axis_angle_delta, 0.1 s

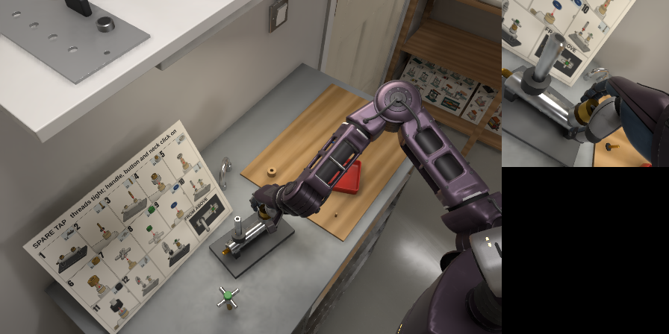R 501 -57 89, 0 1 -100, 98 -21 0, 44, tips 13 11 104, 20 68 105, 5 68 105, -8 34 53, -18 34 48. Base. Camera 193 365 965, 39 -47 -79, -78 -63 -1

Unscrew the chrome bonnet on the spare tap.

position: 0.0 0.0 0.0; rotation: -0.02 0.01 -1.00 24.0; gripper: 4.4; thumb: 0.0 0.0 0.0; index: 0.0 0.0 0.0; middle: 0.0 0.0 0.0; ring: 0.0 0.0 0.2; little: 0.1 0.0 0.3
base: 0.0 0.0 0.0
